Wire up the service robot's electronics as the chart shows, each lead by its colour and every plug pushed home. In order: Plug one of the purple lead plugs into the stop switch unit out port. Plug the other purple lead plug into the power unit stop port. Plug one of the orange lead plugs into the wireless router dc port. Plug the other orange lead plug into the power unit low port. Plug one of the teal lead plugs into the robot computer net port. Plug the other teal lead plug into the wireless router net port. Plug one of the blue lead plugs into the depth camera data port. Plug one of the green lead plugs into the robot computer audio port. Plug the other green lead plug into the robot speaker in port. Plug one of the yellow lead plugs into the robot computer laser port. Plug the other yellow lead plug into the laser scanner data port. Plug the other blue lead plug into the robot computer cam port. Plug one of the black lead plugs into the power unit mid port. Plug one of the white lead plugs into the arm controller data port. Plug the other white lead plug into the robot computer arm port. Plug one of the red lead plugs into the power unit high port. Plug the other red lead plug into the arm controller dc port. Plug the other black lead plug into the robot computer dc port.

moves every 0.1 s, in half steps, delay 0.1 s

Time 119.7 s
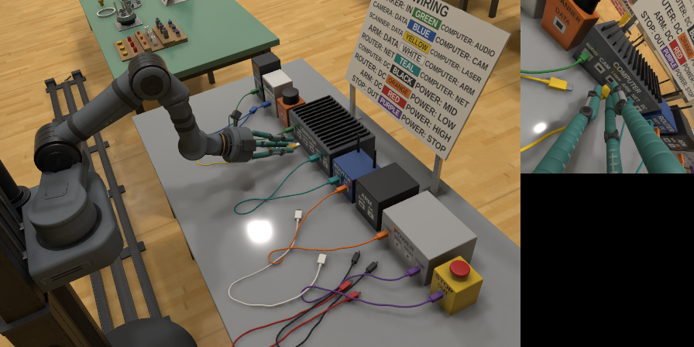C542 R490728529582542538538409519022e415640496

R517500507
R515500508
R515500508
R515500508
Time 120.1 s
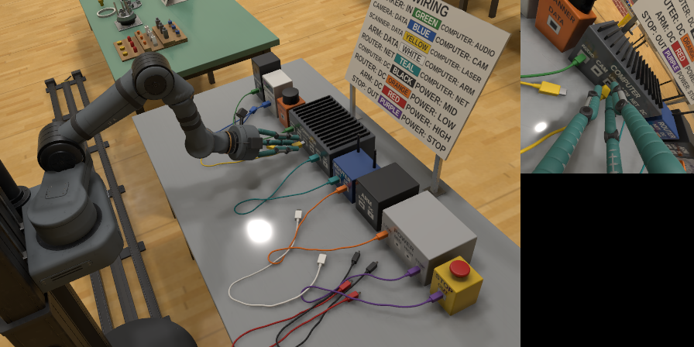C542 R494727530582543539538409519022e417640496

R516500505
R519500507
R521500508
R526500511
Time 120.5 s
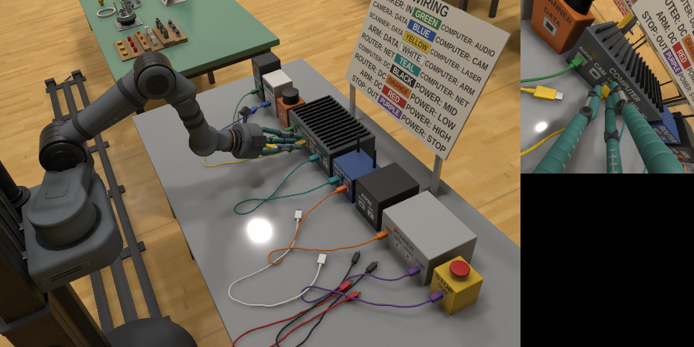C542 R496727532581543539538410520022e418640497

R526500511
R522500510
R519500509
R509500503
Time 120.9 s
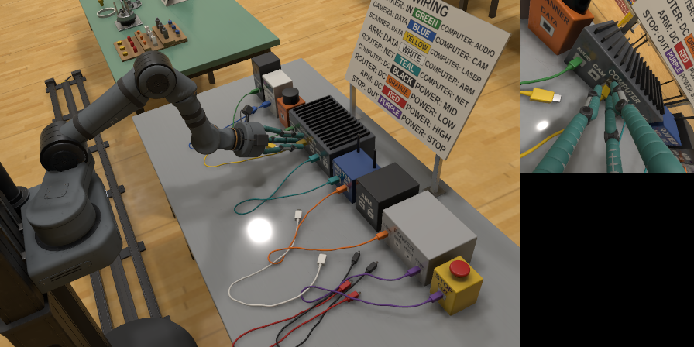C542 R497727532581544539539410520022e418640498

R499500498
R497500499
hold
hold
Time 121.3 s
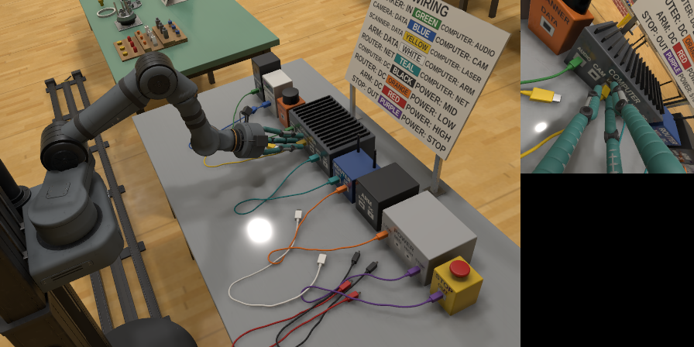C542 R497728532582543539538410519022e418640497

hold
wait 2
R497498499500500500510
hold
hold
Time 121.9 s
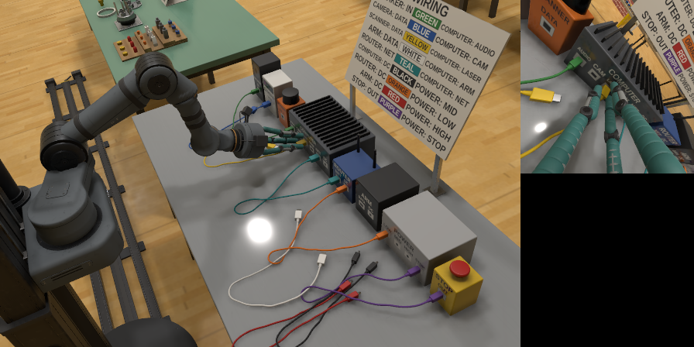C542 R497727532582543539538410519023e418640497

hold
R500500500
R490488495
R477476493
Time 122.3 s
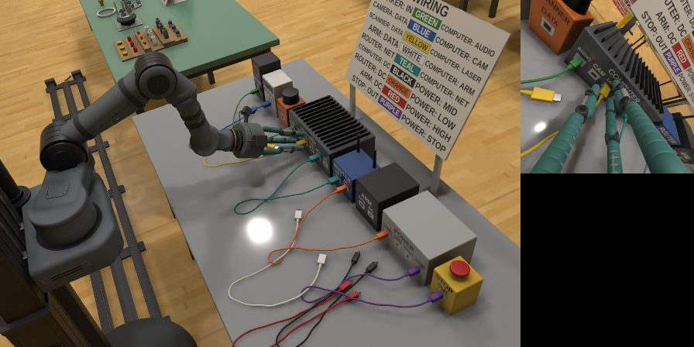C542 R496727532582543539538410519032e418640497

R463474503500504500500
R455484516500510500500
R454494527500522500500
R456498528500532500500
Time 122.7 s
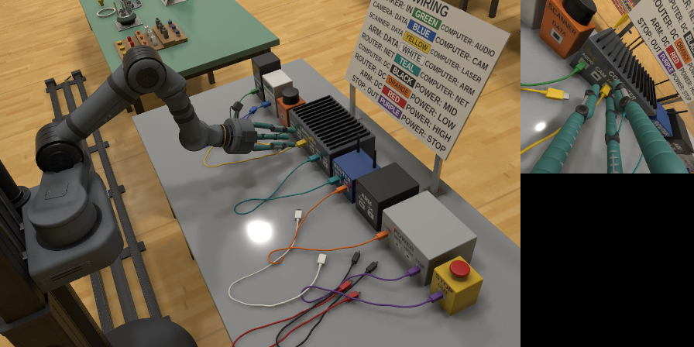C542 R489723532583543537539410518032e411635499

R460500527500538500500
R464502524499540498500
R465504521498540501500
R463504522498540501500
